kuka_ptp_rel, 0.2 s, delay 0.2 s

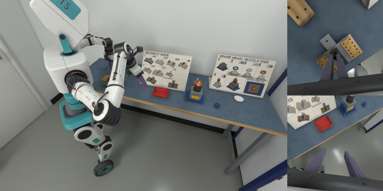R joints 137 80 -100 129 101 -97 50, 384 -329 285, 42 0 -91, 0 -100 0, 64. L joints 85 44 -76 124 93 -101 90, 359 157 126, 0 1 -100, 17 -99 -1, 11. Torso joints 378. Base. Camera 44 -897 779, 39 64 -67, 85 -52 0

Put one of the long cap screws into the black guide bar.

R: PTP_REL {A1 -0.02, A2 -0.07, A3 -0.02, A4 -0.05, A5 -0.01, A6 0.02, A7 0.01}
L: PTP_REL {A1 -1.31, A2 0.22, A3 -0.81, A4 0.32, A5 -1.69, A6 0.94, A7 -0.16}
L: GRIP(0.0)
